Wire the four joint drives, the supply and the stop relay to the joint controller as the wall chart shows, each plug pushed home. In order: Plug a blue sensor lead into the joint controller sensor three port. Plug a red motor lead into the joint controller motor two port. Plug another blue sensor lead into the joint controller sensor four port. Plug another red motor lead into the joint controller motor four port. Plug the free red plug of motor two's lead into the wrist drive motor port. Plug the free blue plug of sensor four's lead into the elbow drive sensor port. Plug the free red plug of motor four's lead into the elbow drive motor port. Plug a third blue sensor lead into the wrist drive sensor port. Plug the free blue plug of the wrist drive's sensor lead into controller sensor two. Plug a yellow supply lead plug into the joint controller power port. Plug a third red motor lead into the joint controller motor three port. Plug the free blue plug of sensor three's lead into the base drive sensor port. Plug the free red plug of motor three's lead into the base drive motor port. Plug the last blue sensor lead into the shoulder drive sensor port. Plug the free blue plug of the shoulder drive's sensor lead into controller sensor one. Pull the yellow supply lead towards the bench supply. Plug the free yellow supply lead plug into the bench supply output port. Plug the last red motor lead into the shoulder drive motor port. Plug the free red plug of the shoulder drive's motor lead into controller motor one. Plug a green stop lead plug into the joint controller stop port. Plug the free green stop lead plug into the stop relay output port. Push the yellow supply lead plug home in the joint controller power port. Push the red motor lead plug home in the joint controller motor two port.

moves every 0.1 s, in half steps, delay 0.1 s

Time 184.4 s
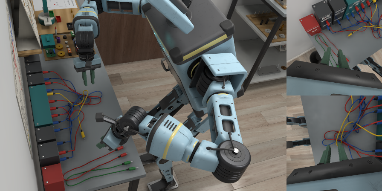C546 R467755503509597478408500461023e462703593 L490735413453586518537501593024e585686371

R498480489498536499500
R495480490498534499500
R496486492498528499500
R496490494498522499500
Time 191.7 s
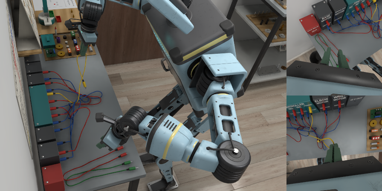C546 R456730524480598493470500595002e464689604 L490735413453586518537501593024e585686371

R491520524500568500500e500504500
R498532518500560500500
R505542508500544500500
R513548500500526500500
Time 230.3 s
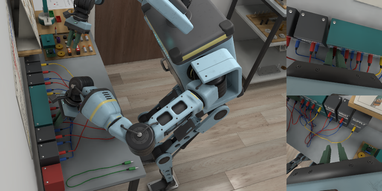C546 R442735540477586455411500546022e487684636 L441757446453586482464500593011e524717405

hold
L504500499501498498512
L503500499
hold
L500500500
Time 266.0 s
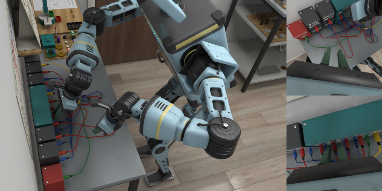C546 R438758455453587483465499594011e468696540 L484735428453587518537500593023e579680386

hold
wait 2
R496500499
R491498497499500502500
R487498495
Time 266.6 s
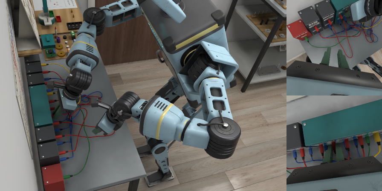C546 R438758455453587483465499594010e468696540 L484735428453586518537500593023e579680386

R483498494
hold
hold
hold
R494498498
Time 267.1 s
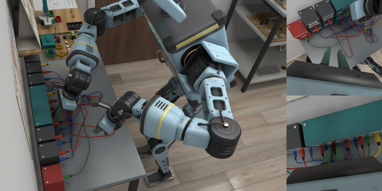C546 R438758455454587484465499594010e468696540 L484735428453586518537500593023e579680386

R504500501
R506500502497500501500
hold
R506498502501500498500
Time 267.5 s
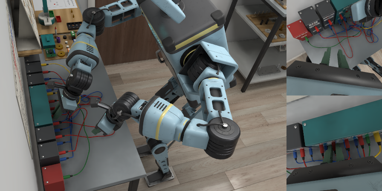C546 R438758455452586482465500594010e467696541 L484735428453587518537500593023e579680386

hold
hold
R504500501501500498512
R502500501
R500498500
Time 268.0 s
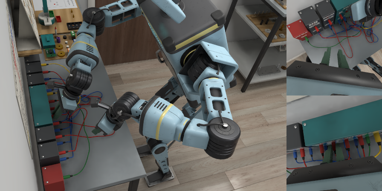C546 R439759455453587483465500594023e467697541 L484735428453587518537500593023e579680386

hold
hold
hold
hold
R511480504
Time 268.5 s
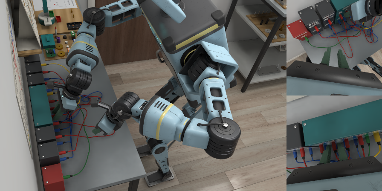C546 R438758455453587483465500594022e468697541 L484735428453587518537500593023e579680386

R523460513
R524448539499494502500
R520448567500488500500e456456573
R507462592500482500500e452462604
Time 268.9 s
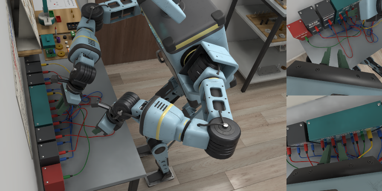C546 R443750461453586481462500593022e461689550 L484735428453586519537500593023e579680386

R496476609502476501500e454472626
R492484616503476499500e463480636
R491486618501476498500e476486636
R490486620501474498500e488486638
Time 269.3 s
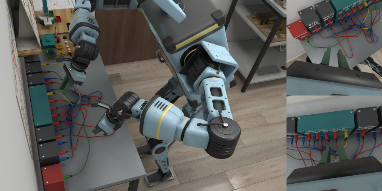C546 R442744485457586474447500585022e453685579 L484735428453586519537500593023e579679386

R489486617502474501500
R489486617502476501500
R492486616501476498500
R491484618501474498500e541494638
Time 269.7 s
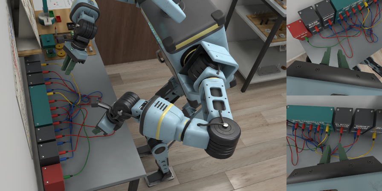C546 R440740510462586466432499573022e456683610 L484735428453586519537500593023e579680386

R489484617500474500500e554488632
R492486610500476500500
R492488604502478501500
R492488597502480501500
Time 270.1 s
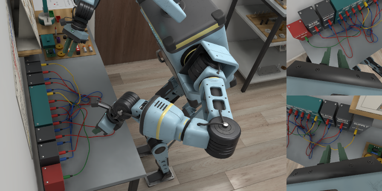C546 R438737535470586459419499559022e469682636 L484735428453586519537500593023e579679386

R491488590500482500500
R495490573500484500500
R495492554502488501500
R496496528
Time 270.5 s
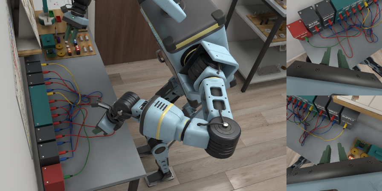C546 R437735553475586456412499548022e481684650 L484735428453586519537500593023e579679386

R498500510501498498500
hold
hold
hold
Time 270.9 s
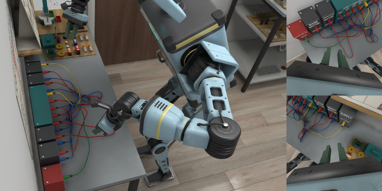C546 R436734556477587456411500546022e481684651 L484735428453587518537500593023e579679386

hold
hold
hold
hold
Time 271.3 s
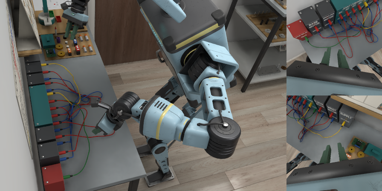C546 R436734556477587456411500546022e481684651 L484735428453587518537500593023e579679386

hold
hold
hold
hold
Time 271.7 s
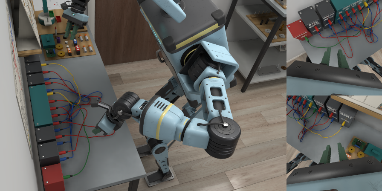C546 R436734556477587456411500546022e481684651 L484735428453587518537500593023e579679386

done
